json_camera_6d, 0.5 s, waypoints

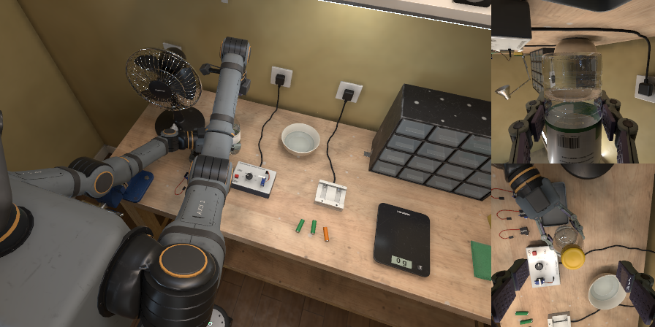R -45 -179 965, -9 44 90, 40 -81 43, 106. L -40 -88 1103, 96 -4 26, -19 -80 56, 58. Camera 971, 0 -57 -82
{"right": {"position": [-0.045, -0.179, 0.965], "rotation": [-0.914, -0.392, 0.103, 0.396, -0.810, 0.432], "gripper": 0.106}, "left": {"position": [-0.040, -0.088, 1.103], "rotation": [-0.185, 0.594, 0.783, -0.190, -0.803, 0.565], "gripper": 0.058}}

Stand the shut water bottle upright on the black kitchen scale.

{"right": {"position": [-0.046, -0.173, 0.959], "rotation": [-0.977, 0.119, -0.174, -0.164, -0.947, 0.275], "gripper": 0.106}, "left": {"position": [-0.040, -0.089, 1.103], "rotation": [-0.185, 0.594, 0.783, -0.190, -0.803, 0.565], "gripper": 0.049}}
